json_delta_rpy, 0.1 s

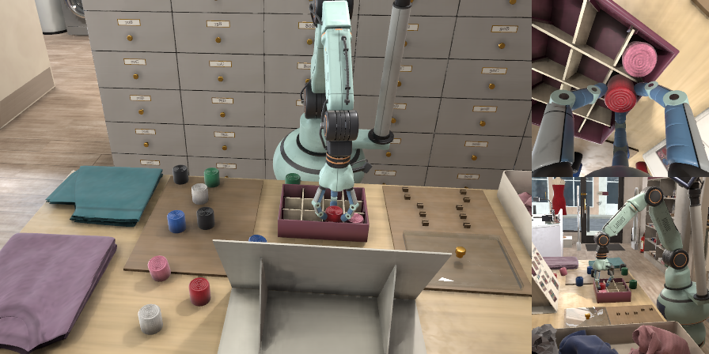R 391 43 70, 0 0 -100, 100 1 0, 43, tips 0 -30 146, 26 16 146, -24 14 146. Base. Camera 1454 -8 822, -85 -10 -52, -11 99 -1

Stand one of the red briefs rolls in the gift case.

{"arm": {"position": {"x": 0.0, "y": 0.0, "z": 2.5}, "grip": 0.34, "thumb": {"thumb_x": 0.0, "thumb_y": -2.6, "thumb_z": -0.1}, "index": {"index_x": 2.3, "index_y": 1.4, "index_z": 0.1}, "middle": {"middle_x": -1.5, "middle_y": 1.1, "middle_z": 0.0}}}
